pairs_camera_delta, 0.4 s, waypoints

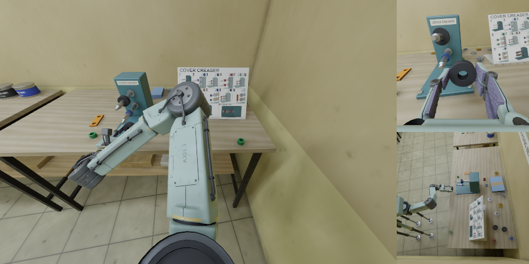R -312 -13 596, 6 -56 82, 100 10 0, 52. Base. Head -12 40. Camera 476, 0 -76 -64

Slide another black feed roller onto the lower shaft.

position x=-56 y=-1 z=+7 rotation rx=+5.6 ry=-1.0 rz=-5.6 grip=-10 | base forward=+0 left=+0 turn_left=+0.0 | head pan=+0.6 tilt=-0.1
